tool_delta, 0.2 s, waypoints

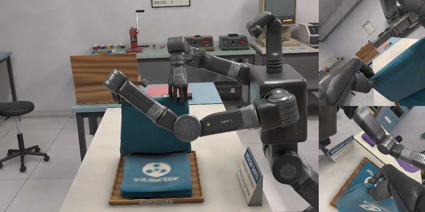R 75 466 1558, 0 97 24, 0 24 -97, 3, tips 16 32 125, 21 50 126, 8 50 126, -13 49 122, -28 49 109. L -155 467 1560, -1 90 43, 0 43 -90, 3, tips 16 -37 125, 20 -56 127, 3 -55 126, -13 -47 122, -28 -49 109. Base. Camera 783, -1 30 95, 100 4 0

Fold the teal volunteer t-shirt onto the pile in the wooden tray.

R499519504502500500497t504539482i498480490m496487493r500498499l500500500 L499520500500500500497t504464482i499523489m501512494r500500500l500500500 B500500500
